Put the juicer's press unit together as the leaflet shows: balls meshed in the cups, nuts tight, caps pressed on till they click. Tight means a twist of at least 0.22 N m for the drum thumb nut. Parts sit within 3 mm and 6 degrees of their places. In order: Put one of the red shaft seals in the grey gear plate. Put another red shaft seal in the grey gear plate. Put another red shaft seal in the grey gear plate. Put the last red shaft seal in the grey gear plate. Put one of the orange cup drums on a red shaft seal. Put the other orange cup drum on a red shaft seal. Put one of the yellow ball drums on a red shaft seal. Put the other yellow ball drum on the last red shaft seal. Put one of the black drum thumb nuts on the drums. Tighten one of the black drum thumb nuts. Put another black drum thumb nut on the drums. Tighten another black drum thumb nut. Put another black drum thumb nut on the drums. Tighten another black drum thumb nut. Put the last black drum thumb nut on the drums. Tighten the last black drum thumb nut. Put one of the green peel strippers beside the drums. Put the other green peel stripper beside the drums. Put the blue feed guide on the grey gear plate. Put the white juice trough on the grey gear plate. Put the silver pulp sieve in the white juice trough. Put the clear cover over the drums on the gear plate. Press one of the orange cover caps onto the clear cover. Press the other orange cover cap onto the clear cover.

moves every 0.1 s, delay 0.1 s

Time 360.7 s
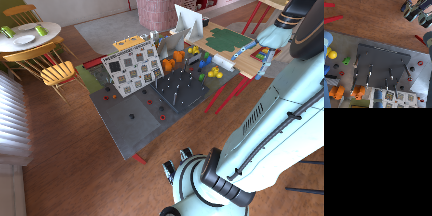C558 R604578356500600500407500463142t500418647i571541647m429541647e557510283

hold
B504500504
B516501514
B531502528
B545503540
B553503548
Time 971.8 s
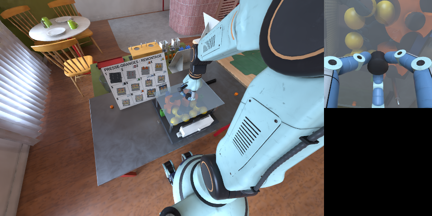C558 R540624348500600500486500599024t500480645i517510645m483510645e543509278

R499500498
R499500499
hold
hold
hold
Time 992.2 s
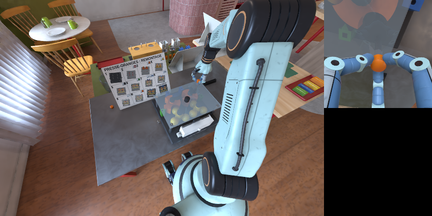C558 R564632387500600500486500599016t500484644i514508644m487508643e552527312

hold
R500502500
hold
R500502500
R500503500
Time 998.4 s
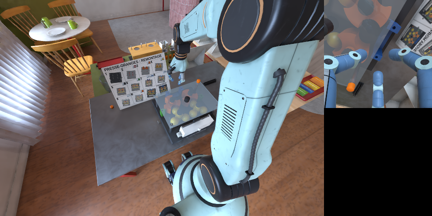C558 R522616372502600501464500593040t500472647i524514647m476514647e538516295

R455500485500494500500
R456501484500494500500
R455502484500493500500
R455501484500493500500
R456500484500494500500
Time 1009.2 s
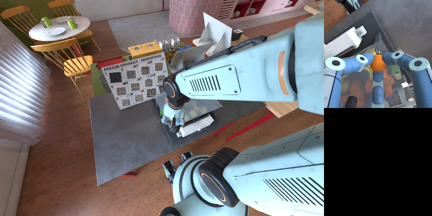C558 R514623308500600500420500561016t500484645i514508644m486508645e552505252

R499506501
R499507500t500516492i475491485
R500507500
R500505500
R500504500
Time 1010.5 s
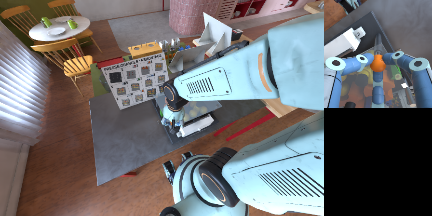C558 R514627308500600500420500561016t500484645i514509644m486508645e549505256

R499502500
R499502500
R500502500
R500502500
R500502500
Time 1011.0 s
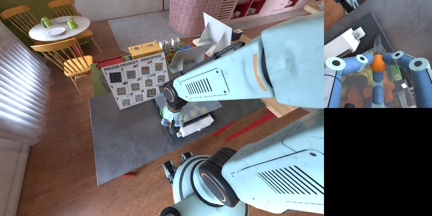C558 R514628308500600500420500561016t500484645i514509644m486508645e549505257

R500502499
R500502500
R500502500
R500503500
hold
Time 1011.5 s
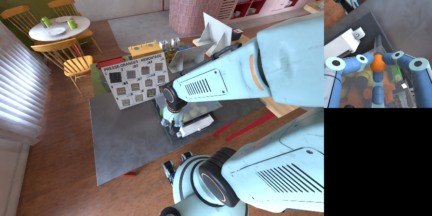C558 R514629308501600500420500561016t500484645i514509644m486508645e548505258

R499502499
hold
R500502500
R500502500t499514493i478492487m526488483
R500502499
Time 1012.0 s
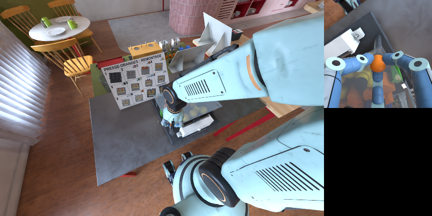C558 R514630308500600500420500561016t500484645i513509644m485508645e548505258

hold
R500501500
R500502500
hold
R500501500
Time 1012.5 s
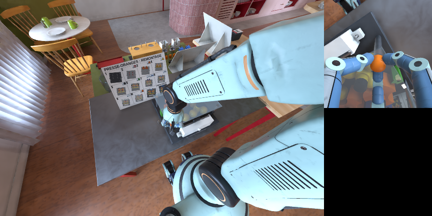C558 R514631308501600500420500561016t500484645i513509644m486508645e547505259

Rt499514493i479492487
R500501500t499514493
Rt499514493
Rt499514493
R500501500
R500502500
R500503500
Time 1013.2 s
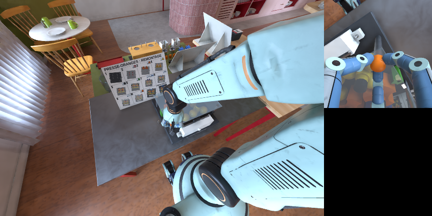C558 R514631308500600500420500561016t500484645i514509644m486508645e547505259

hold
R500504500t499514493i478491487m526488482
hold
R500505499
R499505500t499515492i477490485m527487481
R499505500t499515492i476490484m528487480
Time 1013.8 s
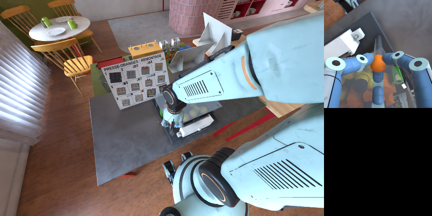C558 R514632308501600500420500561016t500484645i514509644m486508645e547505260

Rt499516492i475489484
Rt499517491i474489483m530486478
Rt499518491i473488482
Rt499518491
Rt499518491
R499504500t499518491
R499502499t499517491m530485478
R499501500
R499500500
Rt499517491i474489483m529486478
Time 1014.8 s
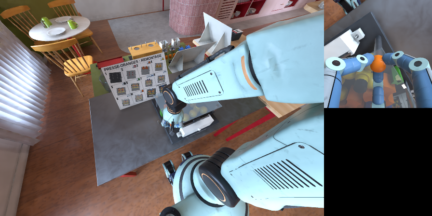C558 R514632308501600500420501561016t500484645i514508644m486508645e547505260

R500499500t499517491
R500498500t499516492i475490484m529486479
Rt499516492
Rt499516492
Rt499516492
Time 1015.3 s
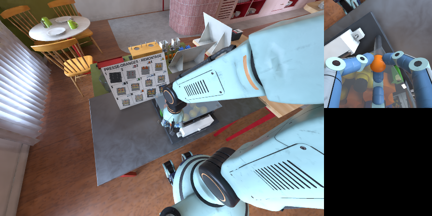C558 R514631308500600500420500561016t500484645i514508644m486508645e547505259

Rt499516492m528486480
Rt499516492i476491485
Rt499515492
Rt499515492m527487481
Rt499515492
Rt499515492i477491486
Rt499508497i488495494m515493492
Rt500499500i499500500m501500500
Rt500498500i502501500m498501500
Rt500497500i502501500m498501500
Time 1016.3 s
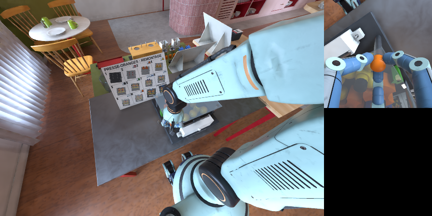C558 R514631308500600500420500561019t500483646i515509645m485509646e547505259

hold
hold
hold
hold
R501500500m501499500
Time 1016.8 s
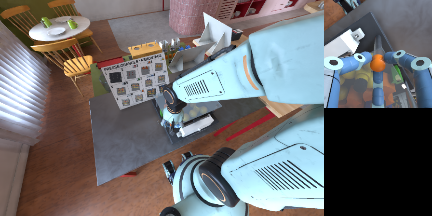C558 R514631308500600500420500561023t500480646i516509645m483510645e547505259

Rt500507498i492496497m509495496
Rt500514494i483490491m517490490
Rt500517491i479488487m522487486
Rt500523486i471484478m530483477
hold
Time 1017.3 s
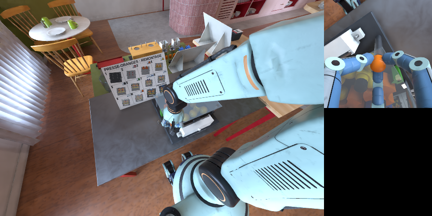C558 R514631308500600500420500561017t500484644i514508644m485508644e547505259

Rt500521487i472485479
hold
Rm529483478
hold
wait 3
R499501500
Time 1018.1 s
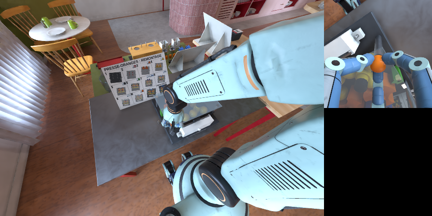C558 R514631308500600500420500561016t500485644i514507644m485508644e547505259

hold
R500501500
R500501500
R500501500i472487479
R500501500
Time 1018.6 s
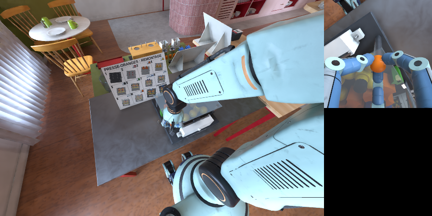C558 R514632308500600500420500561016t500485644i514507644m485508644e547505259

R500501500
R500502500
hold
R500503500
R500504500
hold
R500504499
R500505499
hold
R500505500
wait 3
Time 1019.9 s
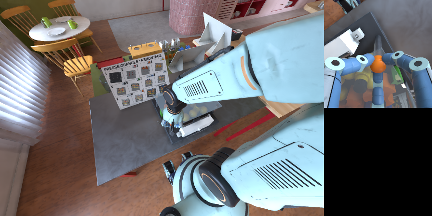C558 R514632308500600501420500561016t500485644i513508644m485508644e547505260

R500506500t500520489i471487480
hold
R500507500t500521488i473484480
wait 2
R500508500
hold
R500509500
hold
R500500501500500500500
R500500500
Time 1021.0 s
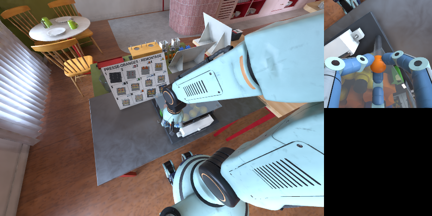C558 R514632308501600500421500561015t500485644i514507644m485508644e547505260

hold
hold
R500501500
hold
R500500500
hold
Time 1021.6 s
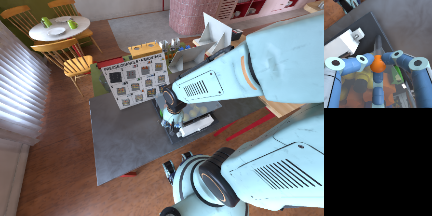C558 R514632308501600500421500561016t500485644i514507644m486508644e547505260

hold
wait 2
Rt500512493i483492490m517490490
Rt500501499i498499499m502499499
Rt500498500i501501500m499501500
Ri501500500
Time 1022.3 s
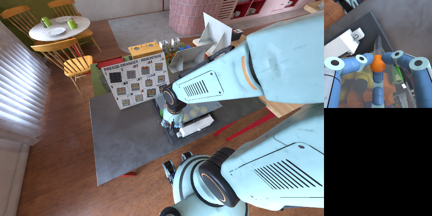C558 R514632308501600501421500561018t500483644i515507644m485509645e547505259

Rt500499500i501500500m499500500
R500500500t500498500i502501500m498501500
R500498499t500493501i506504501m494503501
R500494499t500492502i507505502m493504502
R500491500
R500491500
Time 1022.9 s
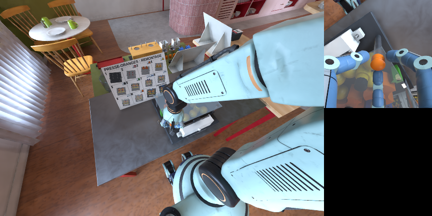C558 R514630308501600501421500561034t500475646i522512646m478512646e548505258

R500491500
R500491500t500499500
R500493501i501501500
hold
R500499500
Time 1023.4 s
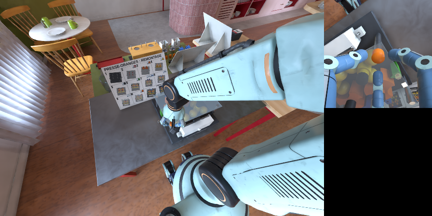C558 R514625308500600501421500561038t500473646i524513646m476514647e550505255

hold
hold
R500503500t500501500i498499500m503499499
R500505500t500505499i493496498m507496498
R500506501t500503499i496498498m505497498
R501507501t500509497i489494495m511493495
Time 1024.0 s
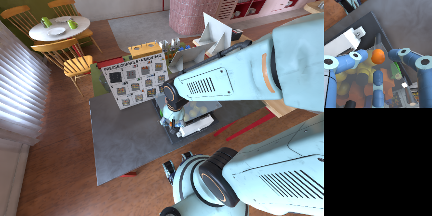C558 R514626308501600500421500561035t500474646i522513646m479512646e550505255

R500508501t500501500i499500500m501499500
R500509500t500504499i495497499m505497499
R500507500t500496503i506503504m493504504
R500505500t500496502i506503503m493505503
Ri506504503m492505503
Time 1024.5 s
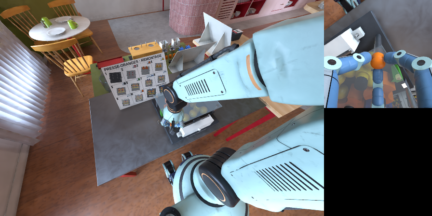C558 R514630308501600501421500561023t500479645i517510644m484509645e548505258

R500501500i502502501m497502501
hold
Ri499500500m501500500
Rt500504500i496497500m504498500
Rt500507497i490494496m509495496
Rt500517492i479487488m521488488
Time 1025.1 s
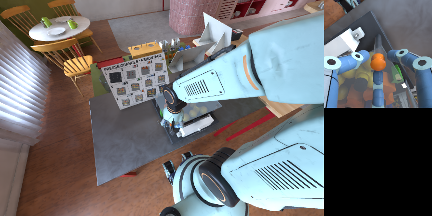C558 R514631308501600501421500561030t500477647i520512647m480512647e547505259

Rt500525487i470483479m530483479
Rt500523488i470483478m528484480
Rt500520489i473486481m526485482
Rt500514493i480490487m519489488
Ri480490488
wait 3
R500498500
hold
R500497500t500516492i477489486m521488486
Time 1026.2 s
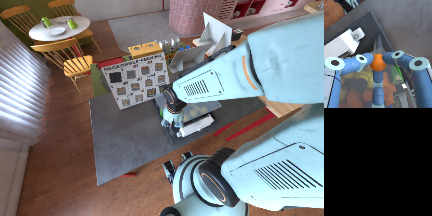C558 R514631308501600500421500561017t500483644i515508644m486508644e547505259

Rt500518490i475487483m524486483
R500497500t500521488i472486480m527485480
Rt500516491i478489486m521488486
Rt500514493i480491488m520489488
hold
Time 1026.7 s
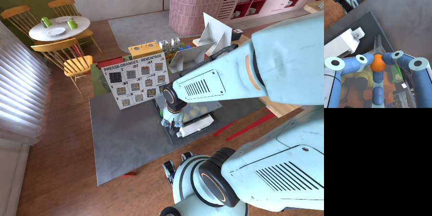C558 R514630308501600501421500561016t500484644i514508644m486508644e548505259

hold
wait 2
R500501500
R500502500
R500502500
R500502500
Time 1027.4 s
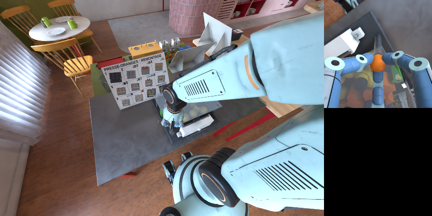C558 R514631308501600500421500561017t500484644i514508644m486508644e548505259

hold
R500501501
R500502501
hold
R500501500t500517490i477489485m524488484
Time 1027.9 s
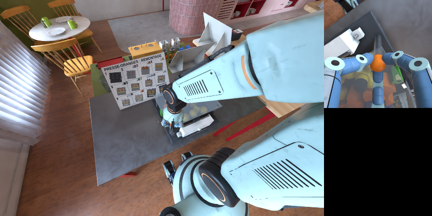C558 R514632308501600500421500561016t500484644i514508644m486508644e547505260

R500502500t500520489i474487482m527486481
Rt500522487i471486479m529484478
R500503500
hold
R500503500
R500504500
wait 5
R500502500
R500500500t500516491i478490486m523488485
R500499500t500506497i492496496m509495496
R500499500t500499500i501500500m499500500
R500498500t500497500i502501500m498501500
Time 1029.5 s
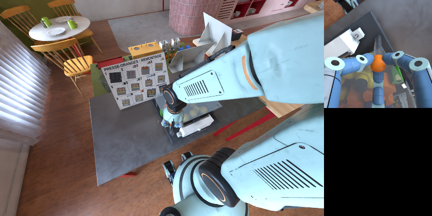C558 R514631308501600500421500561017t500484644i514509644m485509644e547505259

R499497500t500497500i502501500m497501500
R499495500
R500493500
R501492500i502501500m499501500
R501492501t500497501i504502501m498502501
